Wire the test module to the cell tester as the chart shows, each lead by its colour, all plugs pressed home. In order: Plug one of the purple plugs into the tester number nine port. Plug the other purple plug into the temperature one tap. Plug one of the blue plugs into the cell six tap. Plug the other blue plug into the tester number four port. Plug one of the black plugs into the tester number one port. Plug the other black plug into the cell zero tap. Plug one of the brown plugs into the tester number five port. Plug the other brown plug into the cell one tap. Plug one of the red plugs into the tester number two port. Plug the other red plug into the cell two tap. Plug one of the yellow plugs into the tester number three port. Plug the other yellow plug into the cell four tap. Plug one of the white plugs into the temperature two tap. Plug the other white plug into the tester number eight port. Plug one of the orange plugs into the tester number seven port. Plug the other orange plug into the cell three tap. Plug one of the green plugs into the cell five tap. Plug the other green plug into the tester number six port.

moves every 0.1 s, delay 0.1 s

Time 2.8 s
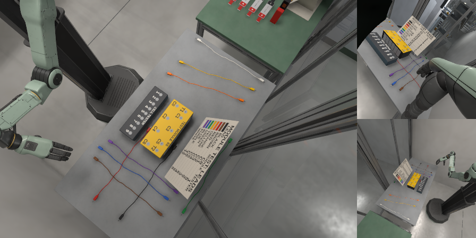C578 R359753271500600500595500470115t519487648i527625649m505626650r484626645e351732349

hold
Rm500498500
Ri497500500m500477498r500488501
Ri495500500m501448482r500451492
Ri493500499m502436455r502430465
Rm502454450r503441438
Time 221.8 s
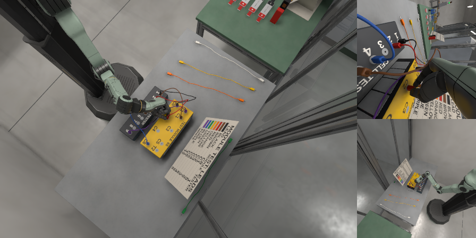C578 R484790317550572452566504575000t522544649i521570651m508553580r486549571e395784382

hold
hold
hold
R499501500t503519493i504480492
R499503500t499500500i500499500
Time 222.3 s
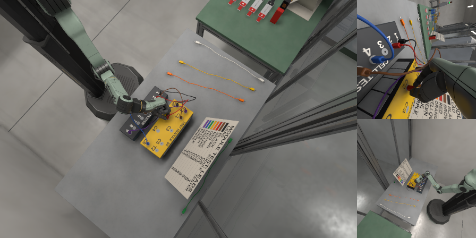C578 R484790317550572452566504575000t522544649i522570651m508553580r486549571e395784382

R499504501t500499500i499500500
R499503501i499500500
R498496502t501500500i500500499
R495489504t501499499i500500499
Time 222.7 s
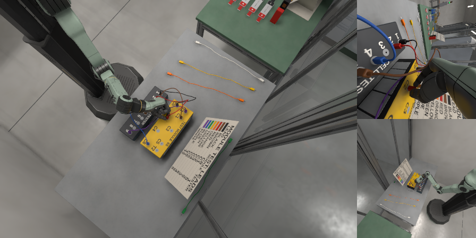C578 R483791318550572452566504575002t522542649i521573651m508553580r486549571e394784383

R492484507t500495499i499504499m500500501
R491483508t499492500i499507500m500500503r500499504
R494486507t498493500i499506500m500501505r500499507
R496490505t498497500i500502500m500501505r500499507
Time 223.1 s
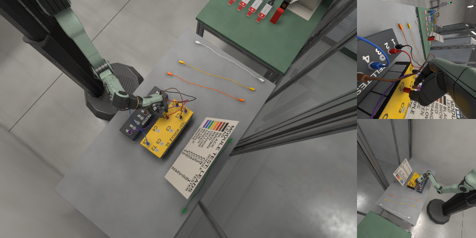C578 R480784321550572452566504575010t521536649i520577650m508553582r487549573e394784383

R498495502m500501504r500500505
hold
Rm500500502
Rm500500502
R501499500t500499500i500501500
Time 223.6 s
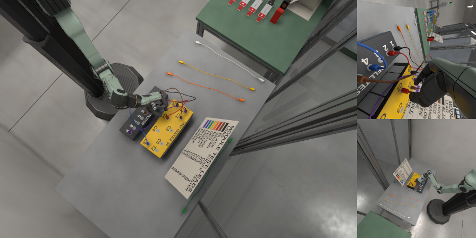C578 R479782322550572452566504575012t520534649i521578650m508553587r487548579e394784382

R501493500t499497500i499502500m500499502
R501485500
R503477498t500498500
R506473496499500499500
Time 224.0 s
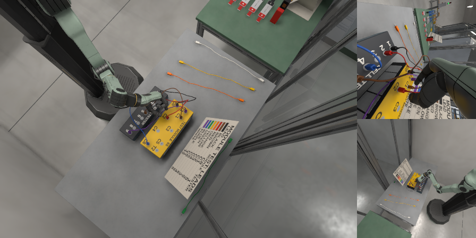C578 R480778321550572452566504575015t519532649i520580650m508553589r487548579e395783381

R511474493499500498500
R513480491
R512487491499500499500
R509494493
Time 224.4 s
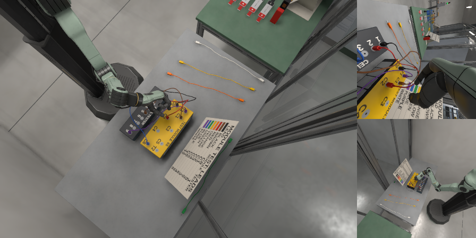C578 R485767318551571451566504575016t520532649i520580650m508553589r487548579e401778373

R505497496
hold
hold
hold
B500500503
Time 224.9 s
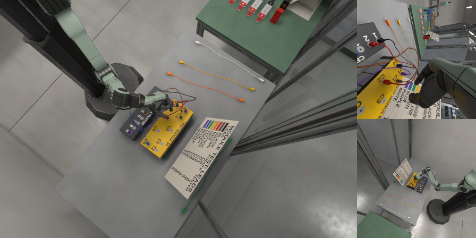C578 R486766316551570451566504575016t520532649i520580650m508553589r487548579e402777373

B500500511
B500500524
R501500501 B500500536
R502500502 B500500546
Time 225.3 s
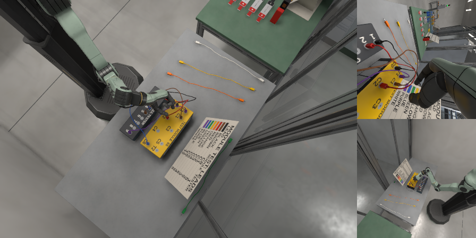C578 R490766321553570453564504577016t520532649i520580650m508553589r487548579e404777375

R501500502500499500500 B500500552
B500500557
B500500558
B500500557
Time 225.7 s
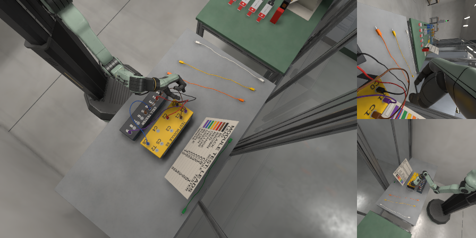C578 R505766345560570462550504587016t520532649i520580650m508553589r487548579e411777384

B500500553
B500500546
B500500536
B500500525
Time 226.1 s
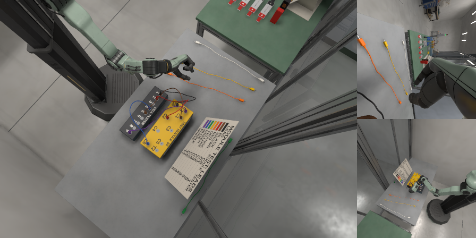C578 R517766374566570473534504594016t520532649i520580650m508553589r487548579e418777396

R500500499 B500500512
R499500498 B503500503
B512500500
R501501500 B523500499
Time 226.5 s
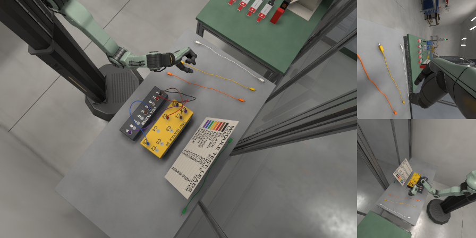C578 R519766379567570475531504595016t520532649i520580650m508553589r487548579e419777397

R504502501500501500500 B534500499
B543500499
B550500499
B554500499
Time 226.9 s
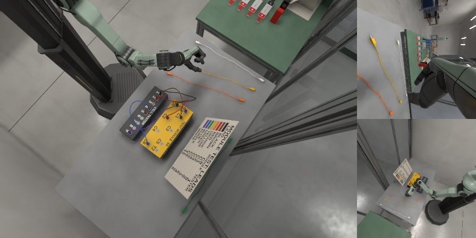C578 R533766381567570475531504595016t520532649i520580650m508553589r487548579e433777399

B555500500
B553500500
B549500500
B542500501
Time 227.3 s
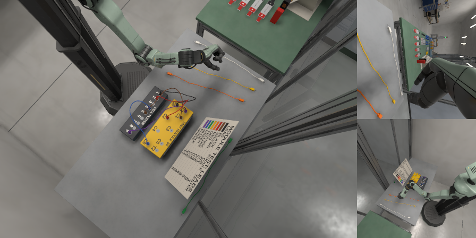C578 R557766384567570475531504595016t520532649i520580650m508553589r487548579e457777402

B533500501
B523500500
B511500500
hold
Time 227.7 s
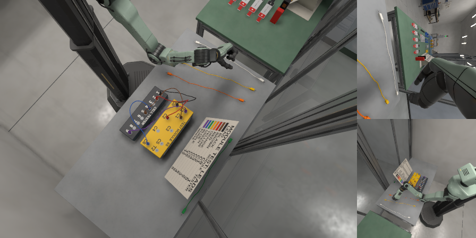C578 R573767386567570475531504595016t520532649i520580650m508553589r487548579e472777404

hold
R508500496500500499500 B500500500
R522504492500500498500
R533513488499500497500
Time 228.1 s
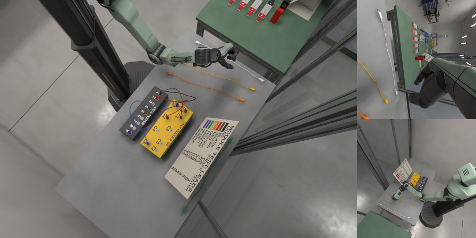C578 R575766384568569475532503595016t520532649i520580650m508553589r487548579e475776403

R536521485499500496500
R535528484499500495500
R535533484499501494500
R534539485500502494500
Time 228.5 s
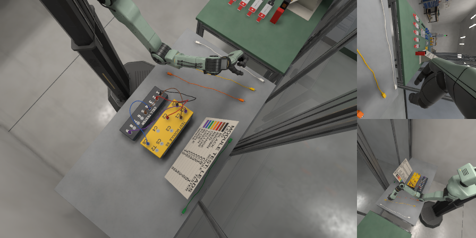C578 R591776378571565475531502595016t520532649i520580650m508553589r487548579e479773401

R532541486500502495500
R529540488501502496500
R525539490501503497500
R522539492502503498500
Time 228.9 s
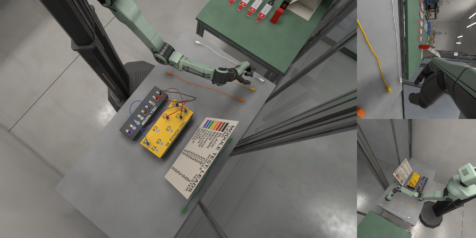C578 R604792373574562474534499594016t520532649i520580650m508553589r487548579e482770400

R520539495502503499500
R514532497501503499500
R506524499
R501514500
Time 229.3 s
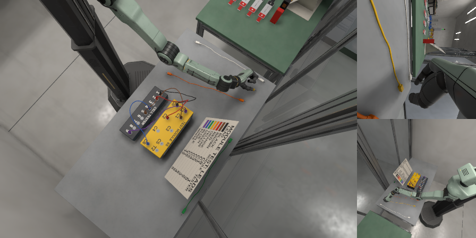C578 R613808370574561472538496593016t520532649i520580650m508553589r487548579e487764398

R500505500
hold
hold
hold
R501507499
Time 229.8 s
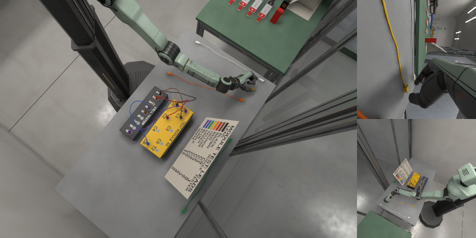C578 R613812370574561472538496592016t520532649i520580650m508553589r487548579e488764398

R502514498
R501516499
R500514500
R499508501
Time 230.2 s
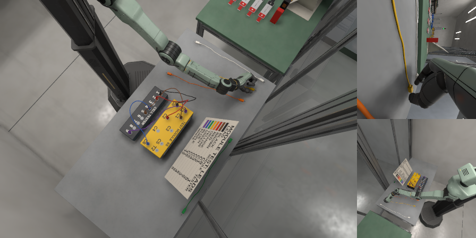C578 R614817370574561472538496592016t520532649i520580650m508553589r487548579e489762397

hold
R500500500
hold
Rt501502500i501497500
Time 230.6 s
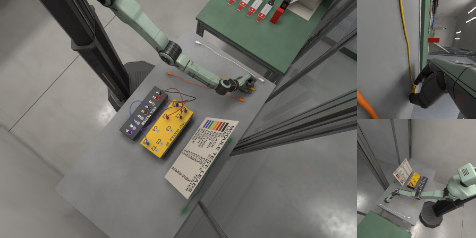C578 R614819370574561472538496592016t519532649i520580650m508553589r487548579e490761397

Rt501505500i501493500
hold
Rt500505500i500493500
Rt500504500i500493500
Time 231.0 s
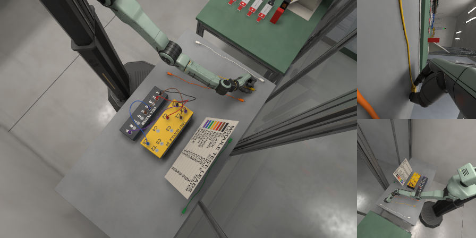C578 R614819370574561472538496592009t519535649i521574651m508553589r487548579e490761397

Rt500504500i501493500
Rt500504500i501493499
Rt500501500i500496499
Rt502514495i503485494m500500498r500500499
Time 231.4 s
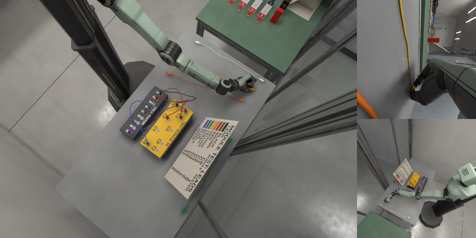C578 R614819370574561472538496592003t519538649i521568651m508553589r487548579e490761397

Rt503525491i505475489m500500496r500500496
Rt502518494i503482493
Rt502516495i503484494m500500496r500500496
Rm500500496r500500497
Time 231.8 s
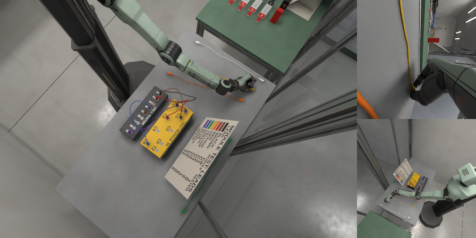C578 R614819370574561472538496592001t519540648i522566650m508553586r487548576e490761397

Rm500500496r500500497
Rm500500496r500501497
hold
R500498500m500500496r500501497e500497500
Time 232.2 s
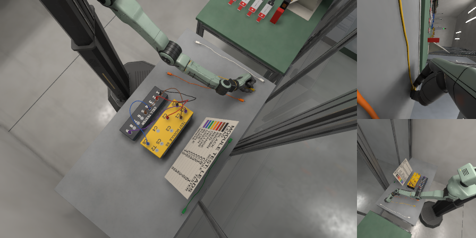C578 R614819370574561472538496592001t519540648i522567650m508553580r487549572e490761397

R500492500e500492500
R500485500m500501497r500501497e500485500
R499479500e499481500
R499475500e499480501
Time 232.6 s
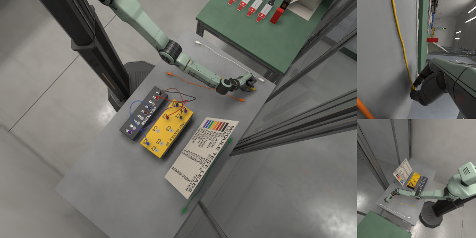C578 R614814370574561472538496592001t519540648i522567650m508553577r486550568e490756397

R500473500t503516495r500501499e499481501
R500478501e500481500
R500480501e500480500
R500480500e500480500
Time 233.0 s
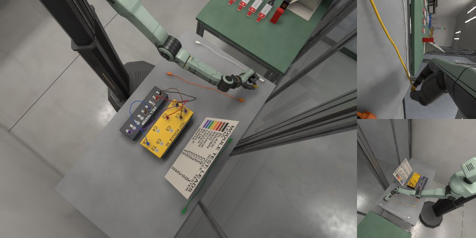C578 R614804370574561472538496592002t519540648i522567650m508554576r486551567e489747397

R500481500e500480500
R500481500e500480500
R500480500e500480500
R500480500e500480500
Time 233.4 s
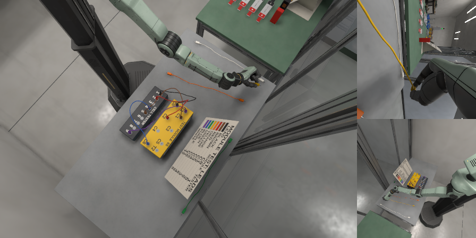C578 R614794370574561472538496592002t519540648i522567650m508554576r486551567e489738397

R500481500e500480500
R500481500e500480500
R500481500e500480500
R500480500e500480500
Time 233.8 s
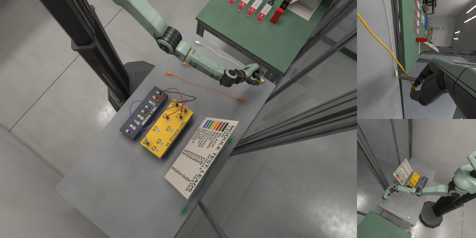C578 R614787370574561472538496592002t519540648i522567650m508554576r486551567e489731397

R500480501e500480500
R500483501e500479500
R500487500e502478499
R500492500e501486499
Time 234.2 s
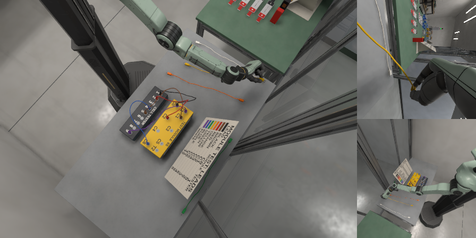C578 R614778370574561472538496592002t519540648i522567650m508554576r486551567e490720397

hold
R500500500
hold
hold
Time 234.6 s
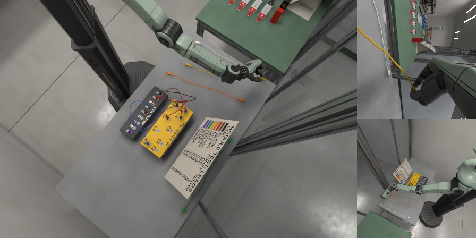C578 R614777370574561472538496592002t519540648i522567650m508554576r486551567e490719397

hold
B498500500
B489500500
B475500500
B463500501
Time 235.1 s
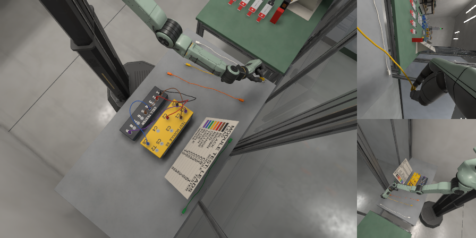C578 R612778369574561472538496592002t519540648i522567650m508554576r486551567e485719396

Rt504516495 B455500501
B450500500
B449500500
B453500501
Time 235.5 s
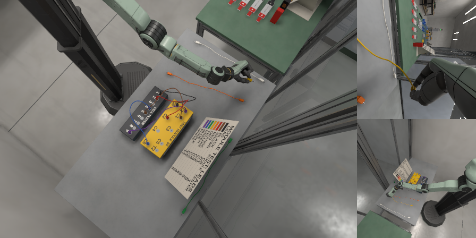C578 R593776367574561472538496592002t520539648i522567650m508554576r486551567e469719394

B461500501
B472500500
B484500500
hold
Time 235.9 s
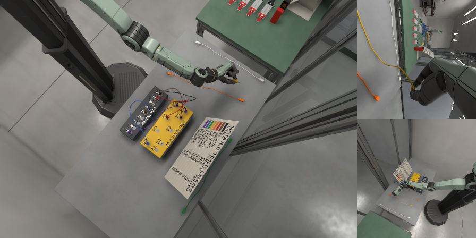C578 R574776366575560472538496592002t520539648i522567650m508554576r486551567e450719392

hold
hold
hold
hold
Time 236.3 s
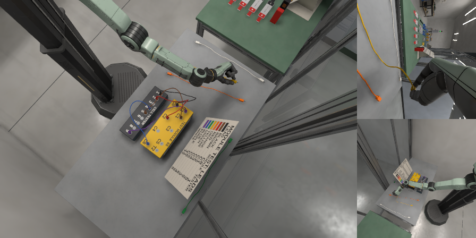C578 R575777366574561472538496592002t520539648i522567650m508554576r486551567e450719392

R498490502
R499482506
R499480516
R497480526t503518494i502483493
